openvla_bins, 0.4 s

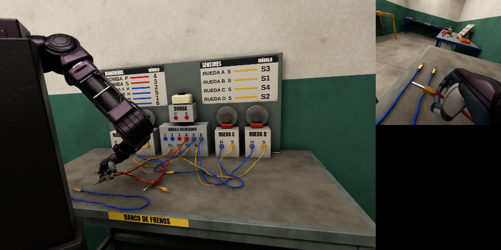R -330 222 845, -12 98 -18, -90 -3 43, 0, tips 14 29 90, 16 45 91, 5 38 52, -9 36 47, -18 35 43. Base. Camera 423, -7 -97 -22

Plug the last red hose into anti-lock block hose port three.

137 122 110 123 89 120 0 128 128 128 128 128 128 128 128 128 128 128 128 128 128 128 128 128 128
